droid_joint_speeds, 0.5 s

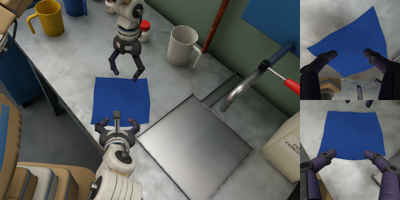R joints 77 -9 -73 70 -54 -2 153, 361 219 859, -8 79 -61, 100 9 -1, 53, tips 0 -35 146, 0 35 146. L joints -37 120 38 106 -67 29 -69, 363 396 865, 1 -23 -97, 93 -35 9, 51, tips 0 35 146, 0 -33 146. Torso joints 378. Camera 402 -98 1490, 7 54 -84, 99 5 12

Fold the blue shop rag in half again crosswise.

[-0.02, -0.12, -0.07, -0.27, 0.09, 0.09, -0.15, 0.58, 0.000, 0.000, 0.000, 0.000, 0.000, 0.000, 0.02, -0.26, -0.05, -0.05, -0.02, 0.01, 0.50, 0.59, 0.000, 0.000, 0.000, 0.000, 0.000, 0.000, 0.000]
